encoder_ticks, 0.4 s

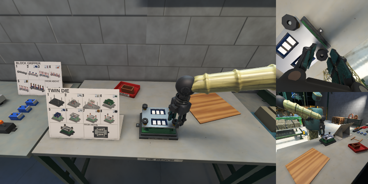R joints 128 53 49 131 -79 -69 -50, 552 -213 136, 0 0 -100, -88 -47 0, 45. Torso joints 639. Base. Camera 137 -2 660, 79 -1 -62, -1 -100 0
3499,2647,2607,3539,1148,1261,1484,45,639,0,0,2048

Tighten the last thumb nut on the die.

3473,2660,2640,3540,1139,1241,943,45,638,0,0,2048
